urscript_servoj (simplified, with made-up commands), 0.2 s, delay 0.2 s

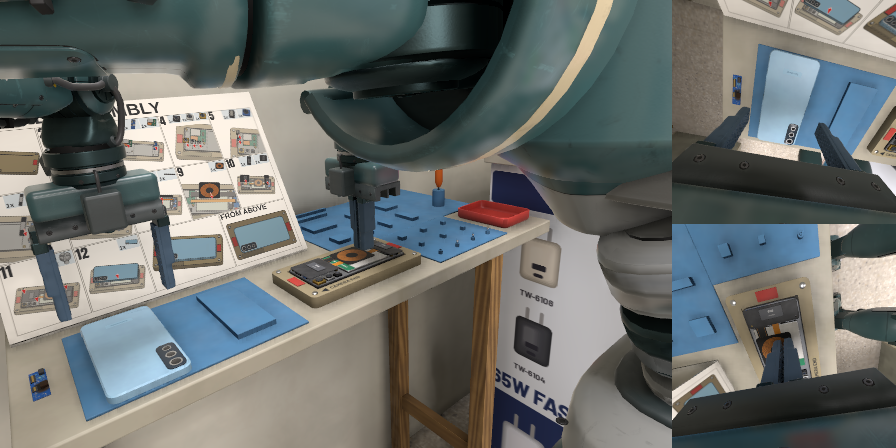R joints 77 15 -88 108 -102 93 2, 351 10 44, 0 0 -100, -100 -1 0, 3. L joints 86 79 -92 122 -94 86 43, 362 341 74, 0 0 -100, 1 -100 0, 92. Torso joints 380. Base. Camera -116 395 271, 77 -56 -31, -60 -80 -6
right: servoj([1.3417, 0.2631, -1.5394, 1.8915, -1.7877, 1.6155, 0.0358])
right: rq_move(248)
left: servoj([1.5021, 1.3762, -1.6025, 2.1251, -1.6388, 1.4958, 0.7584])
left: rq_move(43)
set_torso([0.380])
set_base([0.000, 0.000, 0.0000])

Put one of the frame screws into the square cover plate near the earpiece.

right: servoj([1.3540, 0.0782, -1.5363, 1.6591, -1.7859, 1.6052, -0.0119])
right: rq_move(254)
